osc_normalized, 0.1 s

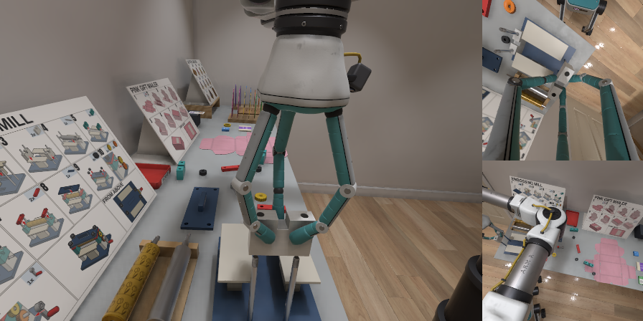R 497 -73 182, 0 0 -100, 32 95 1, 23, tips 0 -20 199, 14 9 198, -14 8 198. Base. Camera 633 127 364, -34 -86 -38, -93 35 5

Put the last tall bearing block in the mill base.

[0.002, 0.003, -0.023, 0.000, 0.008, 0.000, 0.91, 0.000, 0.000, 0.000, 0.000, 0.000, 0.000, 0.000, 0.000, 0.000, 0.000, 0.000, 0.000]
